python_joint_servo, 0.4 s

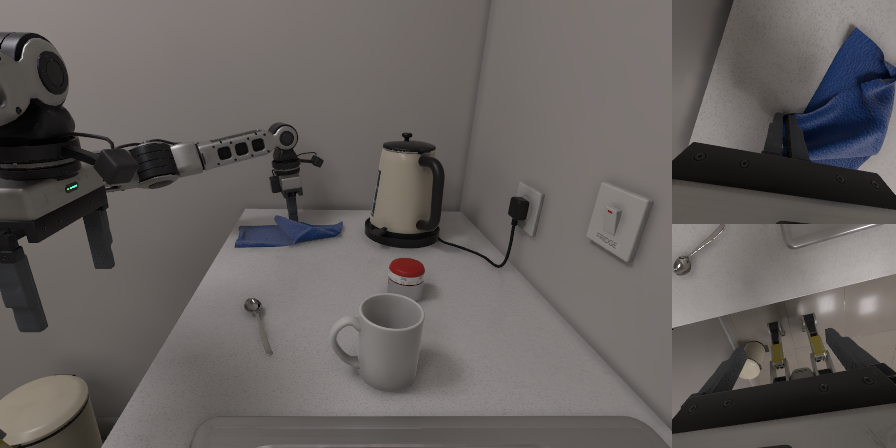R joints 112 14 -81 100 -66 100 -90, 341 9 1061, 0 0 -100, 0 -100 0, 110. L joints 83 51 -56 31 64 -95 -9, 524 580 925, 10 2 -99, 26 -97 1, 6. Torso joints 346. Camera 607 -348 1275, 3 93 -37, 100 -2 2
right.servo_j([1.954, 0.237, -1.412, 1.738, -1.156, 1.741, -1.575])
right.gripper.move(0.110)
left.servo_j([1.456, 0.891, -0.980, 0.536, 1.118, -1.652, -0.154])
left.gripper.move(0.006)
torso.move(0.346)

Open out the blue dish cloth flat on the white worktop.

right.servo_j([1.954, 0.237, -1.412, 1.737, -1.156, 1.741, -1.575])
left.servo_j([1.448, 0.897, -0.979, 0.555, 1.118, -1.652, -0.144])
left.gripper.move(0.003)
